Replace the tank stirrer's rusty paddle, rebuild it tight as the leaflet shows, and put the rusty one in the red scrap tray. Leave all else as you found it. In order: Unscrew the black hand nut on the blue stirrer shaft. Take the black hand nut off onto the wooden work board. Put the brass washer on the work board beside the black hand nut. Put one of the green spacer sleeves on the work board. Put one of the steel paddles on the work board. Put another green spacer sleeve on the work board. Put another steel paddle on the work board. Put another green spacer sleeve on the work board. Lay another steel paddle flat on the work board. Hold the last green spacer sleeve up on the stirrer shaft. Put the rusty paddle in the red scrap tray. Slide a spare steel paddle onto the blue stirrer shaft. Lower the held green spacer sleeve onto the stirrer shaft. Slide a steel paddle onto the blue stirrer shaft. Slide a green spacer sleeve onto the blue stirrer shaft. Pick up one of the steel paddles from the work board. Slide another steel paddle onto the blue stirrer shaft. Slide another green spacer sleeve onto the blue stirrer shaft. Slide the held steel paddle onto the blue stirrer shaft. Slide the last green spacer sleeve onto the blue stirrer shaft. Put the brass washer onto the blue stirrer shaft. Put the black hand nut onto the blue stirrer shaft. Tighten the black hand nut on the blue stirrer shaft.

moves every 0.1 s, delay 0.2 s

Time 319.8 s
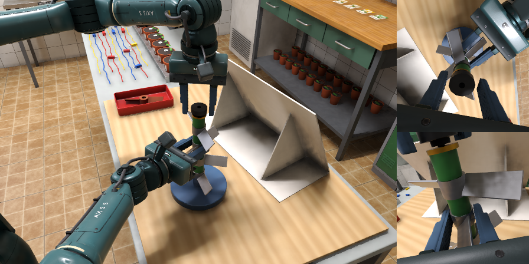C539 R504624386561516578579500438033e450592275 L497604387504600500400504491046e437561425

L501500499500444500500
L500500500500444500500e499497501
L500499500500445500500
L499499500500445500500
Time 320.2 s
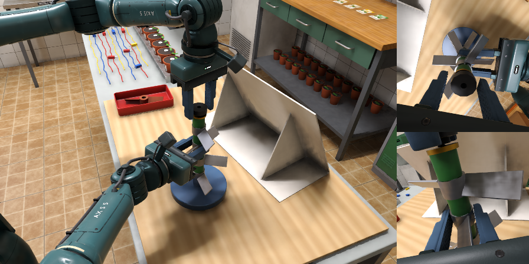C539 R504624386561516578579500438033e450592275 L497604385502600504437504423046e437561425

L499500500500444500500
L499500500501444500500
L500500500500444500500
L500500499500445500500
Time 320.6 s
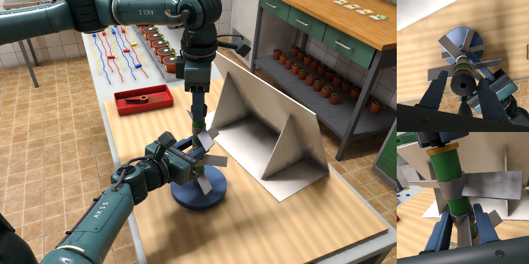C539 R504624386561516578579500438033e450592275 L497604383499600505522505403046e437560425

L500500500500445500500
L500500500500445500500
L500500500500444500500
L500500500500444500500
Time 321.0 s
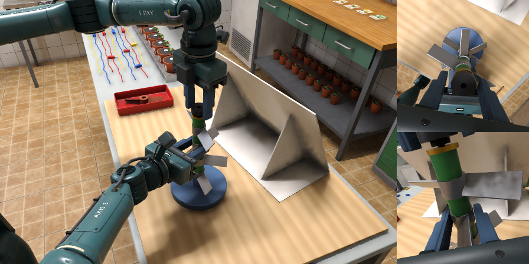C539 R504624386561516578579500438033e450592275 L499604383496600503580505440046e437561425

L500500500500445500500
L500500500500448500496
L500500500500458500500
L500500500500473500500
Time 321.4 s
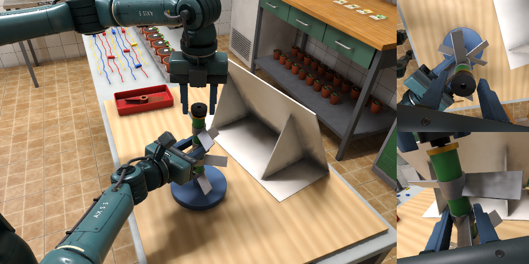C539 R504624386561516578579500438033e450592275 L500604384496600499599505515046e437561425

L500500500500487500500
L500500500500495500500
hold
L500500500500500500503
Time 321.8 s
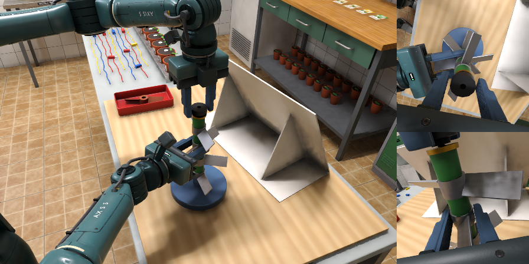C539 R504624386561516578579500438033e450592275 L501604385496600498588504548042e437562425

hold
L500500500500501500460
L500500500500501500460
L500500500500500500460
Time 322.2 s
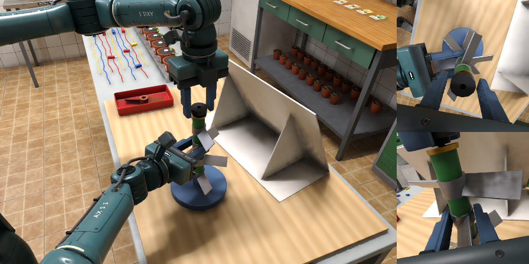C539 R504624386561516578579500438033e450592275 L501604385496600498588504548045e437562425

L500500500500500500466
hold
hold
hold
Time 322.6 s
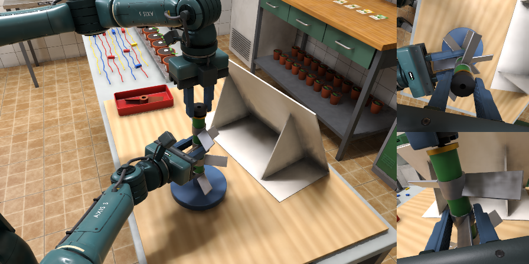C539 R504624386561516578579500438033e450592275 L501604385496600498588504547032e437562425

hold
L500500500500504500500
L500500500500508500500
L499500500500512500500
L499500500500516500500
L500500500500521500500
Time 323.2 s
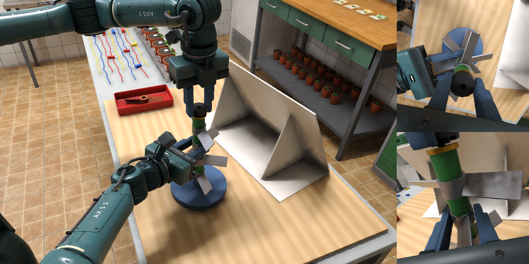C539 R504624386561516578579500438033e450592275 L501604384496600498592504538032e437562425

L500500500500526500500
L500500500500533500500
L499500499500539500500
L499500500500546500500
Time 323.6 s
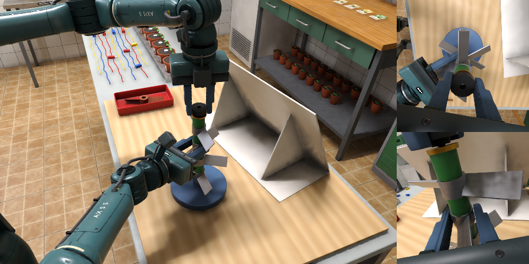C539 R504624386561516578579500438033e450592275 L500604384496600500600504502032e437561425

L499500500500552500500
L499500500500554500500
L499500500500555500500
L498500500500556500500
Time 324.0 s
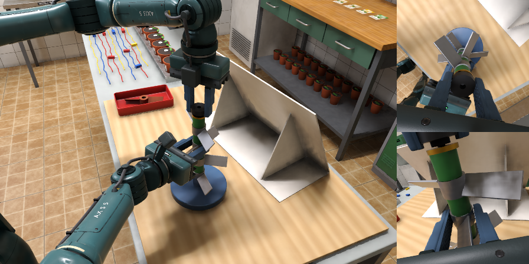C539 R504624386561516578579500438033e450592275 L499604383496600503577504436032e437561425

L498500500500556500500
L498500500500556500500
L499501501500556500500
L499501501500555500500
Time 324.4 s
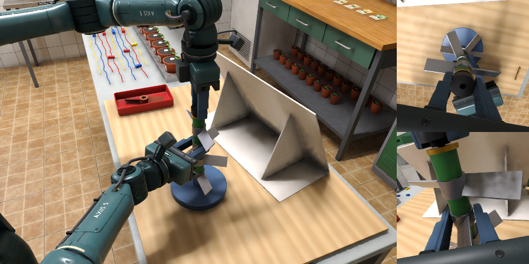C539 R504624386561516578579500438033e450592275 L498604383499600504507504400032e437561425

L498501501500555500500
L498501501500555500500
L498501501500555500500
L499501502500556500500
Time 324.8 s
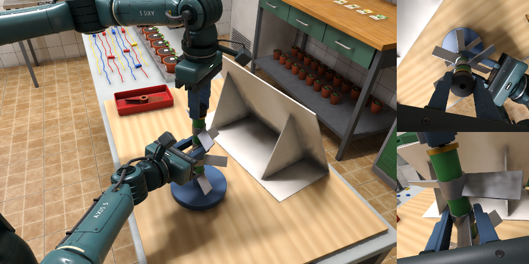C539 R504624386561516578579500438033e450592275 L497604385503600504434504425032e437561425

L499501502500556500500
L499501502500555500500
L499501502500554500500
L499501501500555500500
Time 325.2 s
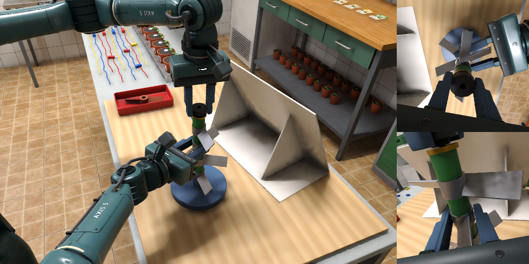C539 R504624386561516578579500438033e450592275 L497604386504600500400504496032e437560425

L499501501500556500500
L499501501500556500500
L499501501500555500500
L500500501500555500500
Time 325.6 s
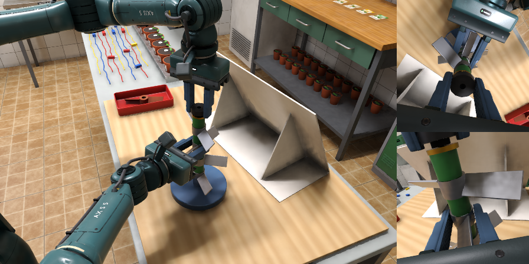C539 R504624386561516578579500438033e450592275 L499604387504600497427504568032e437560425

L500500501500553500500
L500500501500541500500
L500501501500527500500
L500501500500514500500
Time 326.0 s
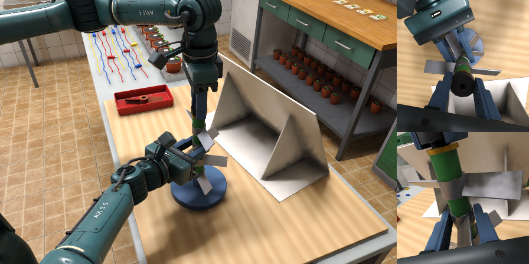C539 R504624386561516578579500438033e450592275 L500604387501600496495504600032e437560425

hold
hold
L500501500500500500514
hold
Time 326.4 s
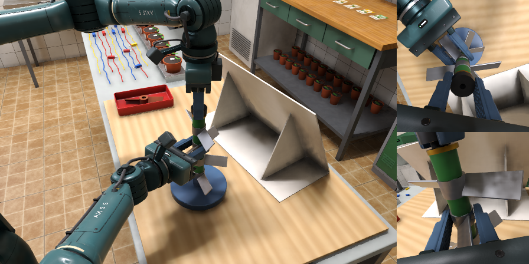C539 R504624386561516578579500438033e450592275 L500604387500600496503504600032e437560425

hold
hold
L500499500500499500500
L500499500500496500500
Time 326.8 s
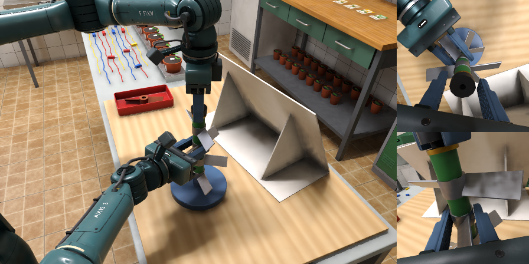C539 R504624386561516578579500438033e450592275 L500604387500600496503504600046e437560425

L500499500500492500500
L500500500500488500500
L500500500500485500500
L500500500500480500500
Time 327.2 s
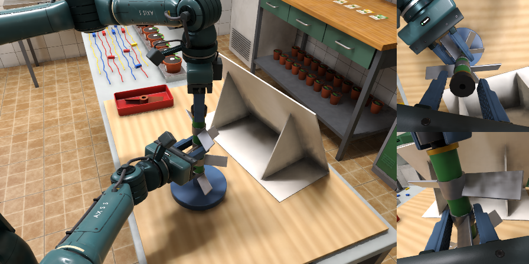C539 R504624386561516578579500438033e450592275 L500604387501600496493504600046e437560425

L500500500500474500500
L500500500500468500500
L500501500500462500500
L500501500500454500500
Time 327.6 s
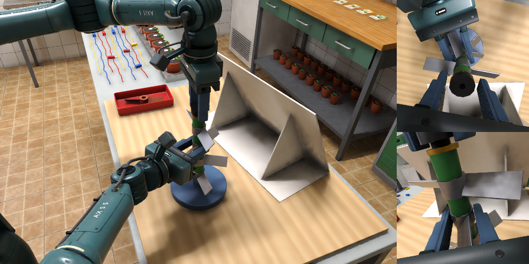C539 R504624386561516578579500438033e450592275 L499604387502600496451504587046e437560425

L500500500500448500500
L500500500500445500500
L500500500500445500500
L500501499500445500500
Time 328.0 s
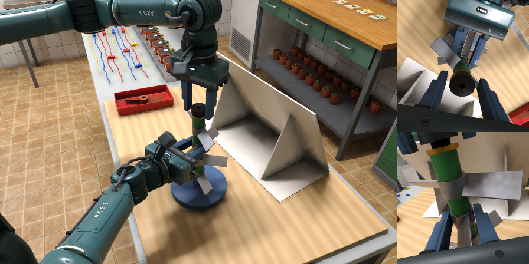C539 R504624386561516578579500438033e450592275 L498604387504600499405504531046e437561425

L500500499500445499500
L500500500500444500500e499497501
L500499501500444500500
L500500501500444500500
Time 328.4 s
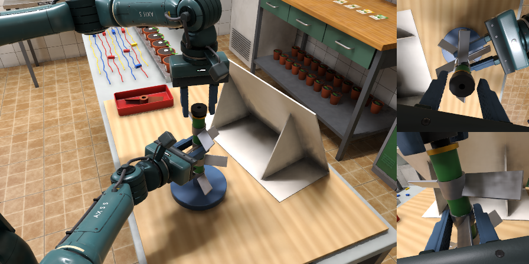C539 R504624386561516578579500438033e450592275 L497604386504600502407505463046e437561425

L500499501500445500500
L500500501500445500500
L500500500500445500500
L500500500500445500500
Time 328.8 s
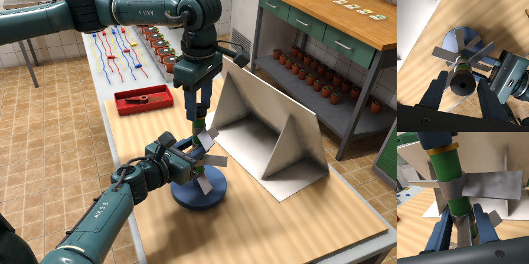C539 R504624386561516578579500438033e450592275 L497604384501600504463504407046e437560425

L500499500500444500500
L500500500500444500500
L500501500500444500500
L500500500500445500500
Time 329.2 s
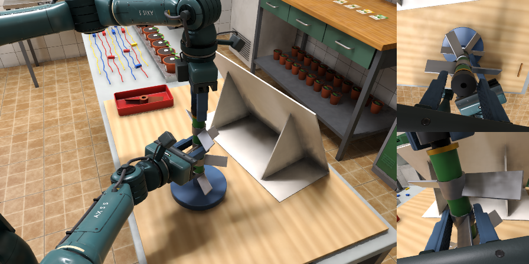C539 R504624386561516578579500438033e450592275 L498604383498600504541504409046e437561425

L500500500500445500500
L500500499500445500500
L500500499500445501500
L500500500500445501500
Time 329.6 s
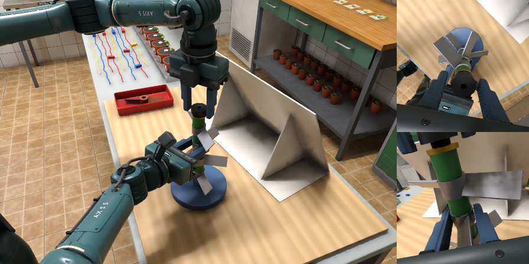C539 R504624386561516578579500438033e450592275 L500604383496600501594504466046e437561425

L500500500500447500496
L500500500500458500500
L500500500500473500500
L500500500500487500500
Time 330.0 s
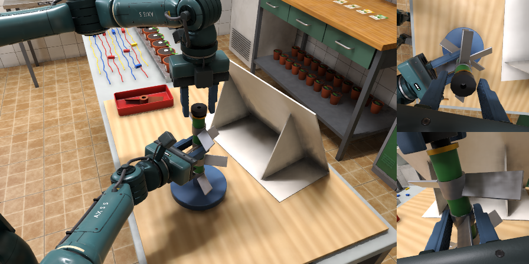C539 R504624386561516578579500438033e450592275 L501604384496600498593505537042e437562425

L500500500
L500500500500499500500
hold
L500500500500500500503
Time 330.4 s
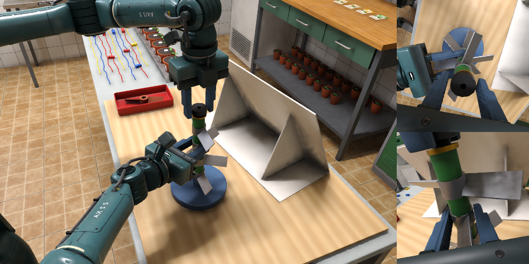C539 R504624386561516578579500438033e450592275 L501604384496600497588505548042e437562425

L500500500500501500460
L500500500500500500460
L500500500500500500460
L500500500500500500460
hold
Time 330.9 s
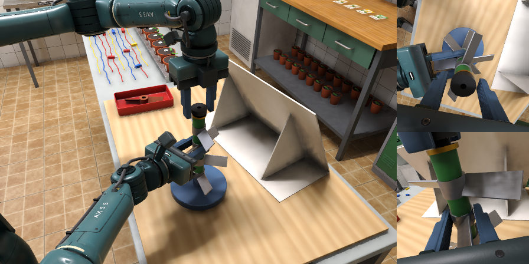C539 R504624386561516578579500438033e450592275 L501604384496600497588505548045e437562425

L500500500500500500462
hold
hold
hold
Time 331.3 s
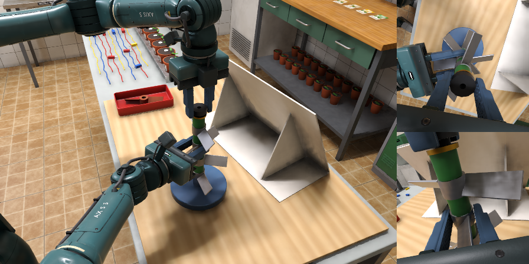C539 R504624386561516578579500438033e450592275 L501604384496600497588505548034e437562425

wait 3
L500500500500504500500
L500500500500508500500
L500500500500511500500
L500501500500514500500
L500501499500519500500
L499501499500524500500
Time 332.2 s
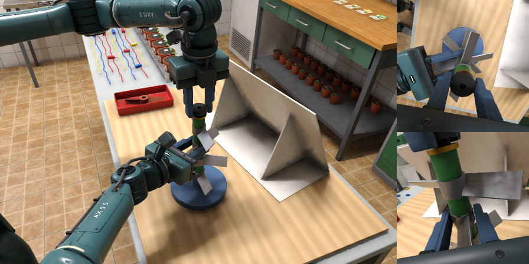C539 R504624386561516578579500438033e450592275 L501604384496600498593505537034e437562425

L499501499500530500500
L499501499500535500500
L499501499500542500500
L499501499500548500500
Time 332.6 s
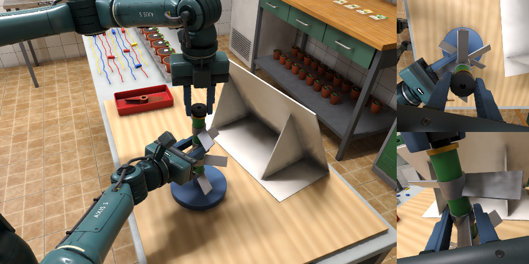C539 R504624386561516578579500438033e450592275 L500604384495600500600505500034e437562425

L499501499500550500500
L499500499500550500500
L499500500500550500500
L499500500500551500500
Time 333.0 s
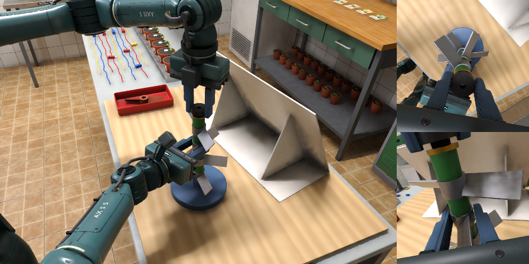C539 R504624386561516578579500438033e450592275 L499604383496600503572505431034e437561425

L499500500500550500500
L499501500500550500500
L499500500500550500500
L499500500500551500500
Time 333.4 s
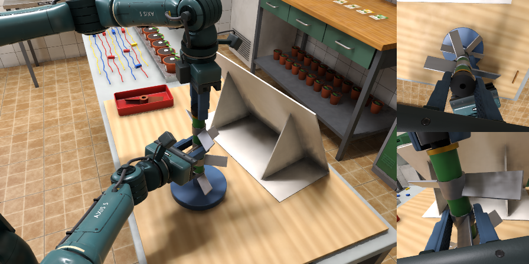C539 R504624386561516578579500438033e450592275 L498604383499600505517505402034e437561425

L499500500500551500500
L499500500500550500500
L499500500500550500500
L499500500500551500500
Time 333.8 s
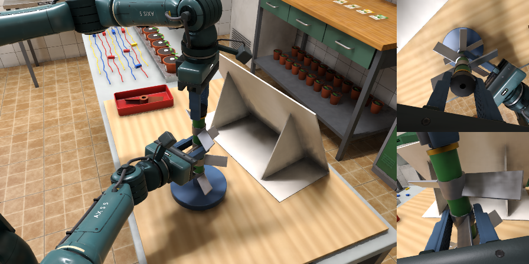C539 R504624386561516578579500438033e450592275 L497604384502600504447505415034e437561425

L499501500500551500500
L499501500500549500500
L499501500500538500500
L499501500500525500500
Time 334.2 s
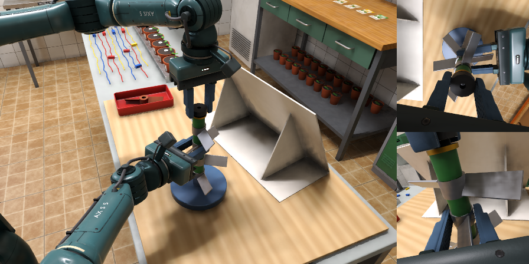C539 R504624386561516578579500438033e450592275 L497604386504600502404505471034e437561425

L499501501500513500500
hold
hold
L499501501500508500500
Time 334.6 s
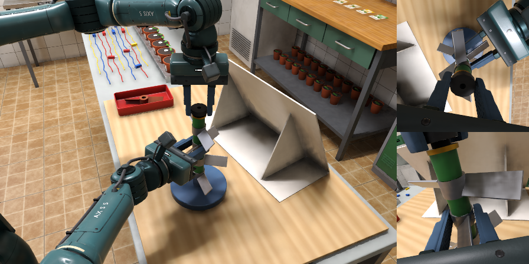C539 R504624386561516578579500438033e450592275 L497604387505600500400505503034e437560425

L499501501500517500500
L499500501500522500500
L499500501500522500500
L499500501500521500500
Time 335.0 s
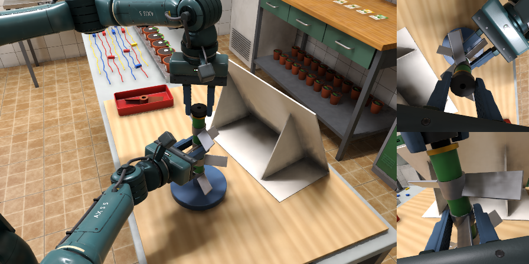C539 R504624386561516578579500438033e450592275 L498604387505600499402505519034e437560425

L499500501500521500500
L499500501500522500500
L499500501500522500500
L499500501500522500500
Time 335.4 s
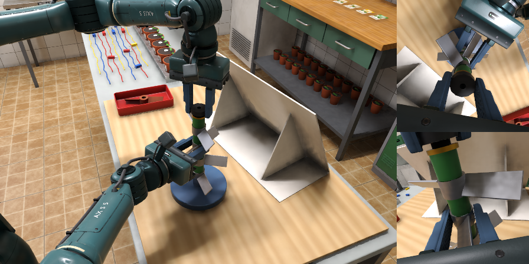C539 R504624386561516578579500438033e450592275 L498604387504600498412505548034e437560425

L500500501500520500500
L500500501500513500500
L500500500500505500500
hold
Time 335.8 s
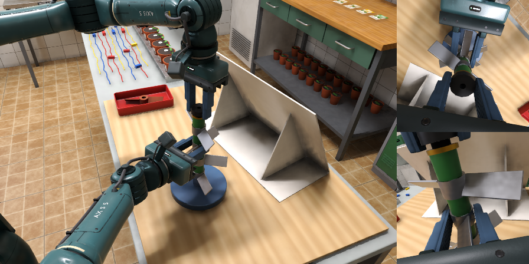C539 R504624386561516578579500438033e450592275 L499604387504600497430505572034e437560425

hold
L500500500500509500500
L500500500500518500500
L500500500500522500500
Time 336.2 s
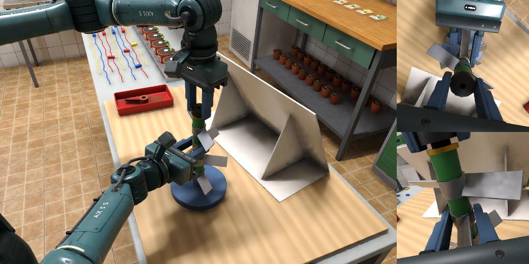C539 R504624386561516578579500438033e450592275 L499604387504600497432505573034e437560425

L500500500500522500500
L500500501500522500500
L500500501500522500500
L500500501500522500500
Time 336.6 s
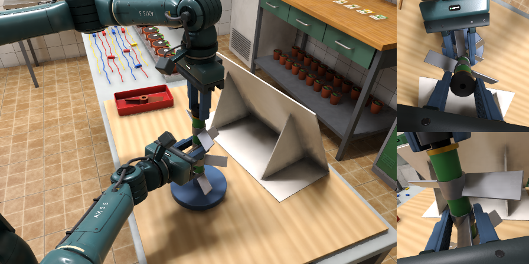C539 R504624386561516578579500438033e450592275 L500604387502600496457505590034e437560425

R500500500 L500500501500522500500
L500500501500522500500
L500500501500521500500
L500500501500514500500
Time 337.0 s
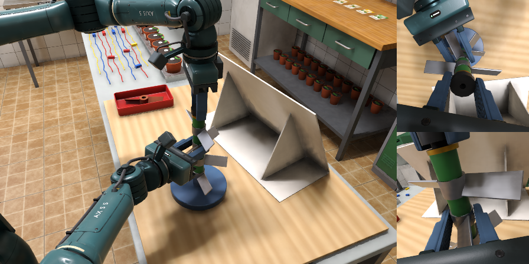C539 R504624386561516578579500438033e450592275 L500604387501600495487505599034e437560425

hold
hold
L500500501500500500514
L500500501500500500511
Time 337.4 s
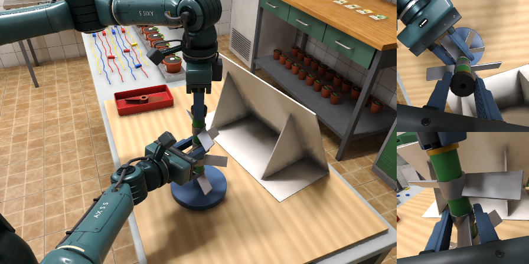C539 R504624386561516578579500438033e450592275 L500604387500600495503505600034e437560425

hold
hold
L500500499
L500500499500496500500
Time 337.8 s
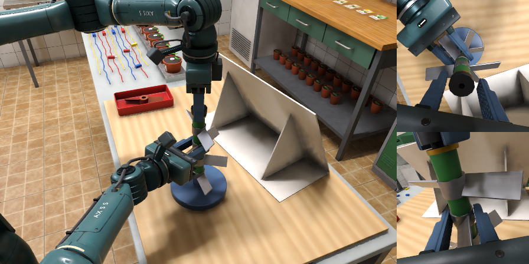C539 R504624386561516578579500438033e450592275 L500604387500600495503505600045e437560425

L500500499500492500500
L500500499500488500500
L500500500500485500500
L500500500500481500500
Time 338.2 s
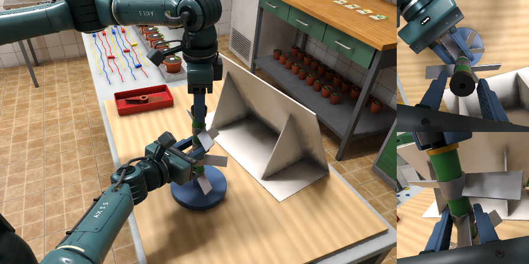C539 R504624386561516578579500438033e450592275 L500604387501600495493505600045e437560425

L500500500500476500500
L500499500500469500500
L500499500500463500500
L500500500500455500500
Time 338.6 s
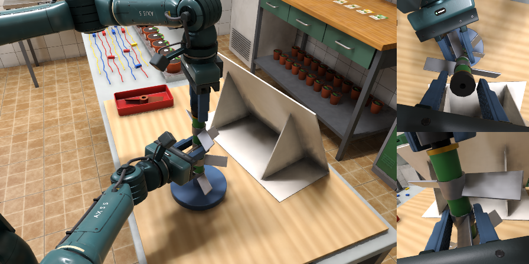C539 R504624386561516578579500438033e450592275 L500604387502600496459505591045e437560425

L500500500500450500500
L500500500500447500500
L500500500500446500500
L500501500500446500500e499497501
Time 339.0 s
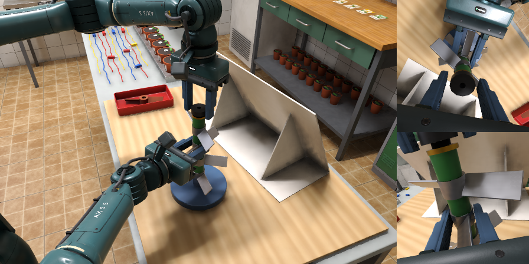C539 R504624386561516578579500438033e450592275 L498604387505600499406505535045e437561425

L499500500500446500500
L499500500500446500500
L500500500500446500500
L500500500500446500500
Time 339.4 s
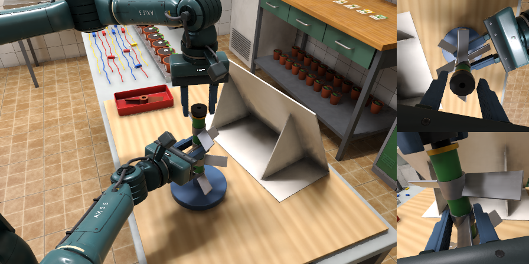C539 R504624386561516578579500438033e450592275 L497604386504600502406505467045e437560425

L500500500500446500500
L500500500500447500500
L500501500500449500497
L500500500500460500500
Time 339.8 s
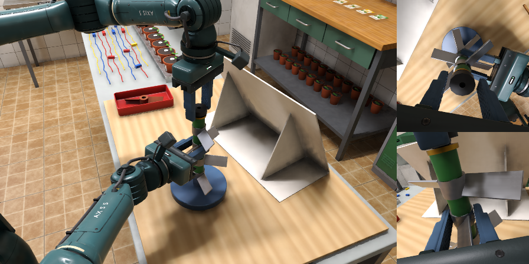C539 R504624386561516578579500438033e450592275 L496604384501600504456505410045e437560425

L500500500500474500500
L500500500500487500500
L500500500
hold
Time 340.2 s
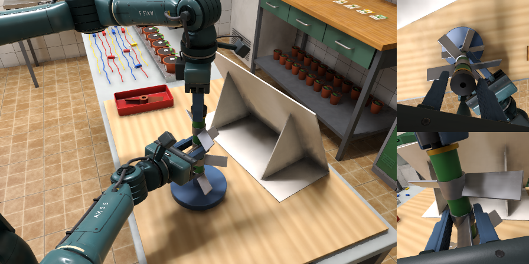C539 R504624386561516578579500438033e450592275 L497604383500600504497504400042e437561425

L500500500500500500503
hold
L500500500500500500460
L500500500500500500460
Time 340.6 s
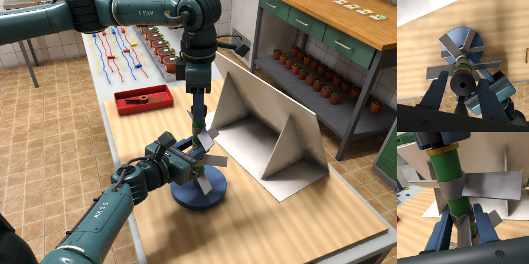C539 R504624386561516578579500438033e450592275 L497604383500600504497504400045e437561425

L500500500500500500460
L500500500500500500464
hold
hold
